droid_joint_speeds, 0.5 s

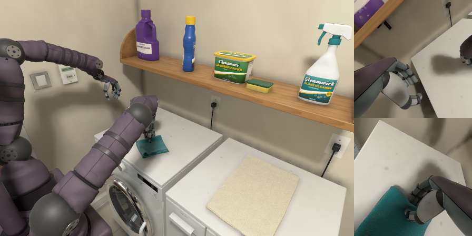R joints -12 65 31 72 -46 52 -11, 642 113 23, -14 -32 -94, 38 86 -34, 19, tips 15 25 140, 21 59 140, 4 58 141, -13 59 136, -27 61 121. L joints -20 14 -33 99 -6 29 -12, 609 385 219, 0 0 -100, -100 0 0, 30, tips 15 -19 140, 21 -64 140, 4 -64 140, -12 -65 136, -27 -68 121. Torso joints 516. Camera 14 -646 721, 66 57 -49, 66 -75 1

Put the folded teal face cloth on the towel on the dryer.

[0.02, -0.02, -0.01, 0.05, 0.00, -0.03, 0.00, 1.00, 0.006, 0.068, -0.027, -0.002, -0.036, -0.016, 0.000, -0.020, -0.010, 0.000, -0.010, 0.000, 0.000, -0.010, 0.000, 0.00, 0.00, 0.00, 0.00, 0.00, 0.00, 0.00, 0.74, 0.000, 0.000, 0.000, 0.000, 0.000, 0.000, 0.000, 0.000, 0.000, 0.000, 0.000, 0.000, 0.000, 0.000, 0.000, 0.000]
